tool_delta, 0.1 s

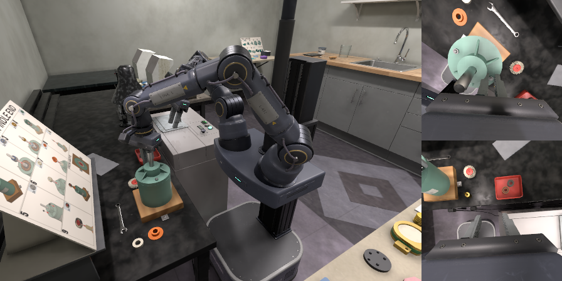R -171 413 889, -33 93 -18, -47 0 88, 48. L -225 452 640, 0 100 0, -90 0 43, 12. Base. Camera 1366, 0 49 87, 100 0 0

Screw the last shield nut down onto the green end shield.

R500500500 L499499501500500443501 B500500500
